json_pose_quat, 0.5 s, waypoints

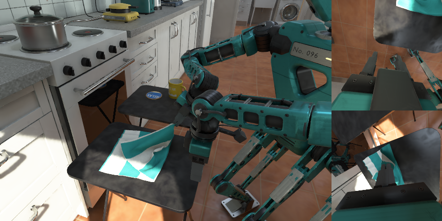R 429 -213 696, 27 -37 -89, -51 73 -46, 2. L 489 25 706, 1 0 -100, -70 -71 -1, 52. Camera 756 357 1160, -37 -76 -53, -90 43 1
{"right": {"position": [0.429, -0.213, 0.696], "rotation": [0.073, -0.295, 0.926, -0.223], "gripper": 0.002}, "left": {"position": [0.489, 0.025, 0.706], "rotation": [0.000, -0.925, 0.379, -0.007], "gripper": 0.052}}

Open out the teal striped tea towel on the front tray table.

{"right": {"position": [0.398, -0.163, 0.644], "rotation": [0.079, -0.274, 0.921, -0.264], "gripper": 0.000}, "left": {"position": [0.489, 0.025, 0.705]}}
